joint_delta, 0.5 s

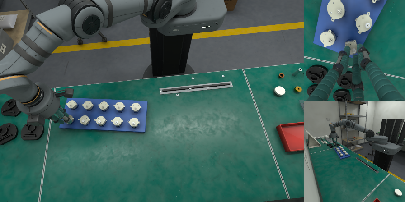R joints 48 2 60 46 -26 88 -44, 485 -499 862, 0 0 -100, 54 84 0, 20. Torso joints 695. Base. Camera 754 -163 1528, -42 0 -91, 10 99 -4

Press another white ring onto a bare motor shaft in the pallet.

R489507445579512469516500
